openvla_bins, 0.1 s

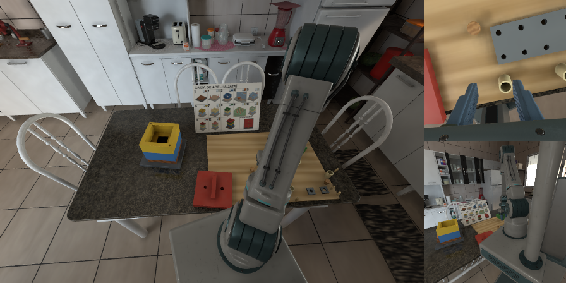R 244 133 785, 0 64 77, 100 6 -5, 44. Base. Camera 838, 0 -64 -77

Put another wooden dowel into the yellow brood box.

145 137 127 128 128 128 102 128 128 128
